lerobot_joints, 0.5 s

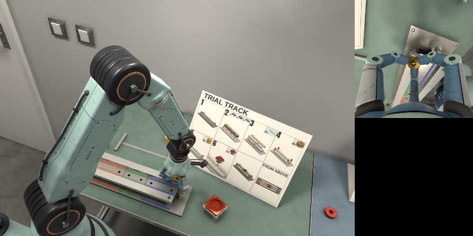R joints 33 26 126 7 24 152, 322 -216 55, 1 0 -100, -98 20 -1, 19, tips 0 -19 132, 16 8 131, -13 9 132. Torso joints 312. Base. Camera -270 -376 1011, 67 20 -71, 34 -94 6
{"j1.pos": 33.3, "j2.pos": 25.8, "j3.pos": 126.0, "j4.pos": 7.1, "j5.pos": 23.9, "j6.pos": 152.0, "grip.pos": 14, "thumb_x.pos": 0.0, "thumb_y.pos": -19.3, "thumb_z.pos": 131.8, "index_x.pos": 16.4, "index_y.pos": 8.0, "index_z.pos": 130.6, "middle_x.pos": -12.6, "middle_y.pos": 8.6, "middle_z.pos": 132.2, "t1.pos": 312.5, "forward.pos": 0.0, "left.pos": 0.0, "turn_left.pos": 0.0}

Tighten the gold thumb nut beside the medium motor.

{"j1.pos": 33.4, "j2.pos": 25.8, "j3.pos": 126.0, "j4.pos": 7.4, "j5.pos": 24.0, "j6.pos": 151.8, "grip.pos": 19, "thumb_x.pos": 0.0, "thumb_y.pos": -22.4, "thumb_z.pos": 131.8, "index_x.pos": 19.8, "index_y.pos": 10.3, "index_z.pos": 131.0, "middle_x.pos": -15.5, "middle_y.pos": 10.4, "middle_z.pos": 132.3, "t1.pos": 312.4, "forward.pos": 0.0, "left.pos": 0.0, "turn_left.pos": 0.0}
